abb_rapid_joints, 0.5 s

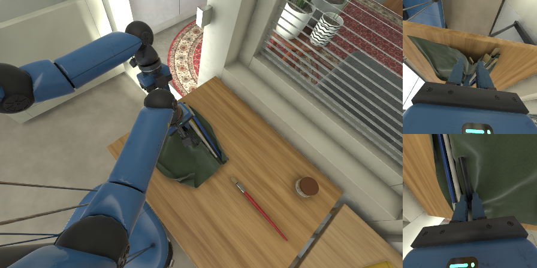R joints -37 15 70 -12 -69 -50, 505 52 48, 33 0 -94, -94 0 -33, 15. L joints 5 12 78 24 -92 -94, 504 161 77, -1 -40 -91, 100 0 -1, 32. Torso joints 784. Base. Camera 293 -200 679, 35 27 -90, 76 -65 9
T_ROB_R: MoveAbsJ [-37.3,14.7,69.6,-12.5,-69.0,-49.8], vmax, fine, tool0;
T_ROB_R: g_MoveTo 15.0;
T_ROB_L: MoveAbsJ [4.8,11.6,78.1,23.8,-91.9,-94.4], vmax, fine, tool0;
T_ROB_L: g_MoveTo 31.5;
Set_torso [783.9];
Set_base [0.0,0.0,0.0];

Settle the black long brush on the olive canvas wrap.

T_ROB_R: MoveAbsJ [-43.3,6.8,74.7,-31.3,-55.4,-34.6], vmax, fine, tool0;
T_ROB_R: g_MoveTo 7.6;
